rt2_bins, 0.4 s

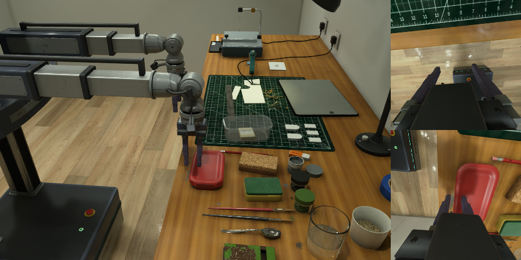R 725 -198 30, 0 -6 -100, 100 0 0, 26. L 618 170 30, 0 0 -100, 0 -100 0, 80. Camera 833 -970 625, -11 84 -53, 99 11 -2

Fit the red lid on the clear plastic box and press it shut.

0 128 128 128 128 128 128 183 128 128 128 128 128 128 0
